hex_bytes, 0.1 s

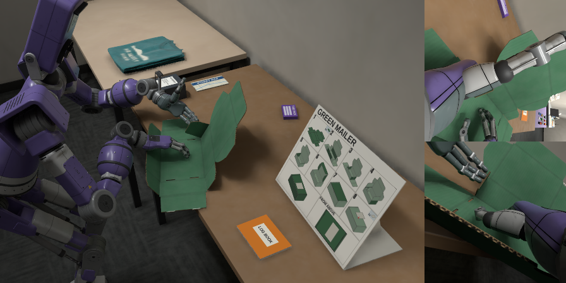R -224 1043 1409, 31 95 9, 94 -32 10, 24, tips 70 70 91, 21 107 124, 3 111 125, -13 107 122. L -172 923 1512, 33 -2 -95, -75 -62 -24, 80, tips 123 -11 37, 22 -106 124, 4 -108 125, -12 -107 122. Base. Camera 1818, -4 57 82, 100 7 0

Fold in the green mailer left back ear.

800800800800800800C858008008008008008008008008008008008007ED7F484581183780F2B6800800800800800800800800800800800800800800800
